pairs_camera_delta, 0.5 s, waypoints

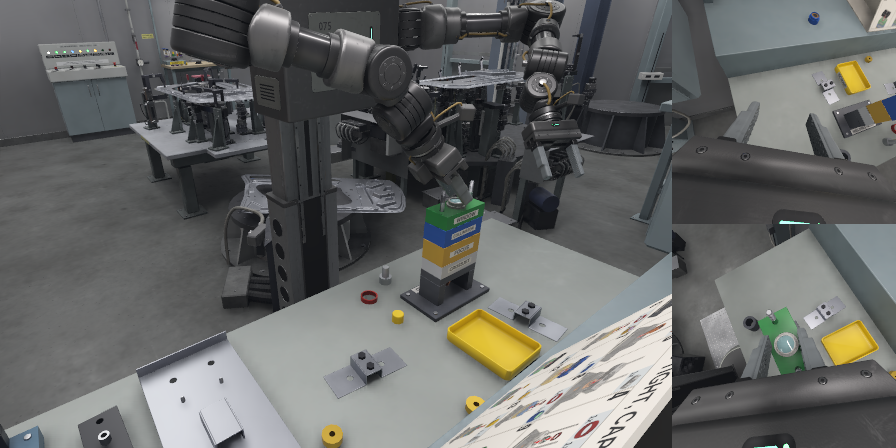R 229 -58 759, 59 60 54, 35 41 -84, 37. L 504 -115 898, 11 94 -32, -99 8 -11, 66. Base. Camera 528, -2 -89 -45

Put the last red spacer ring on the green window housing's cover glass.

R: position x=-24 y=-48 z=+6 rotation rx=+0.1 ry=-1.1 rz=-0.5 grip=+19 | L: position x=+0 y=+0 z=+0 rotation rx=+0.0 ry=+0.1 rz=+0.0
